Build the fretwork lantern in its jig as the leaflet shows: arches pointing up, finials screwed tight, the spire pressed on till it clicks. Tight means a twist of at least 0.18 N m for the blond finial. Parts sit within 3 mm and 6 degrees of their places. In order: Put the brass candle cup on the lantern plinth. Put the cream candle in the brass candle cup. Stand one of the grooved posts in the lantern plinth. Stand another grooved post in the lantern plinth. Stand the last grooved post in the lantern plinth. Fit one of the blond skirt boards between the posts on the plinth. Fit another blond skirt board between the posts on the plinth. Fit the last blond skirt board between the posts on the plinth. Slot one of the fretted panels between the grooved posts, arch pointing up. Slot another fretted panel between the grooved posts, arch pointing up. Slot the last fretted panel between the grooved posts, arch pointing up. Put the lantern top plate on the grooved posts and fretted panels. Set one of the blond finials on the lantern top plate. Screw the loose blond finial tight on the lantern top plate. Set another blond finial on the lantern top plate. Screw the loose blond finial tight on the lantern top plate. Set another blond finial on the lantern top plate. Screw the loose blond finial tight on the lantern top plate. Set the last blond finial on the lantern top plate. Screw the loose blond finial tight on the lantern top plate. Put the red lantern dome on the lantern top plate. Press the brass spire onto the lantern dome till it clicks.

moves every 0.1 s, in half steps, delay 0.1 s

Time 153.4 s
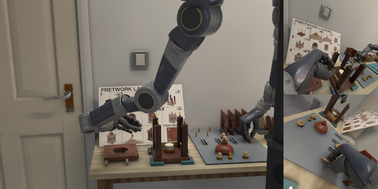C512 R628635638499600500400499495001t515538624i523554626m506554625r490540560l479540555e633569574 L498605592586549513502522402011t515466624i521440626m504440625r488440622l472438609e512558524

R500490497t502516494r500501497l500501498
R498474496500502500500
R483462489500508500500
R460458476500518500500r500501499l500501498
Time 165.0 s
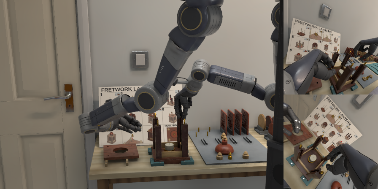C512 R548597603499600500456500590012t515533624i524561626m506560625r490540566l478539559e634571559 L498605592586549513502522402011t515466624i521440626m504440625r488440622l472438609e512558524

R568504550501462498500
R568502552503462500500
R567502557502464501500
R565504563500464500500
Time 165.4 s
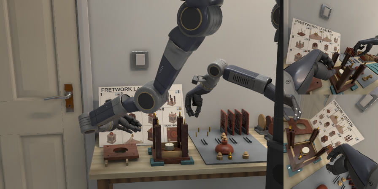C512 R563598614499600500433500574012t515533624i524561626m506560625r490540566l478539560e639571549 L498605592586549513502522402011t515466624i521440626m504440625r488440622l472438609e511558524

R564504567501462498500
R563504571501462498500
R563504571500464500500
R563504574500464500500
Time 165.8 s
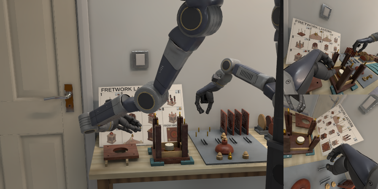C512 R576599630500600500415500553012t515533624i524561626m506560625r490540566l478539560e635571556 L498605592586549513502522402011t515466624i521440626m504440625r488440622l472438609e511558524

R565504575500462500500
R566504577500462500500
R567504582503462500500e507480597
R564506588503464500500
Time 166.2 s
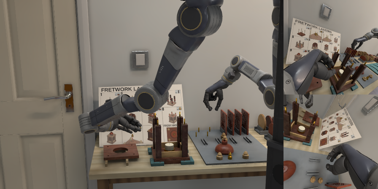C512 R590600647499600499404500528012t515533624i524561626m506560625r490540566l478539560e634569574 L498605592586549513502522402011t515466624i521440626m504440625r488440622l472438609e512558524

R563506587501464498500
R558506580500466500500
R548512564500472500500
R535520545501478498500
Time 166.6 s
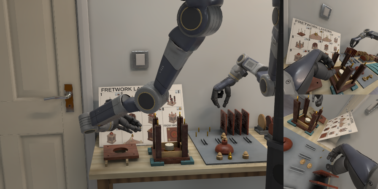C512 R603602665499600500400499502012t515533624i524561626m506560625r490540566l478539560e637559596 L498605593586549513502522402011t515466624i521440626m504440625r488440622l472438609e512558524

R520516522501488498500
hold
hold
hold
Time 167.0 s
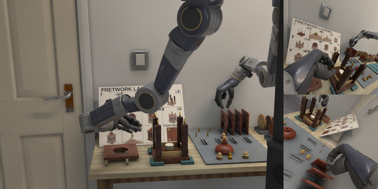C512 R607604670500600500400500494012t515533624i524561626m506560625r490540566l478539560e638556600 L498605592586549513502522402011t515466624i521440626m504440625r488440622l472438609e512558524

hold
hold
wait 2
R498498496
hold
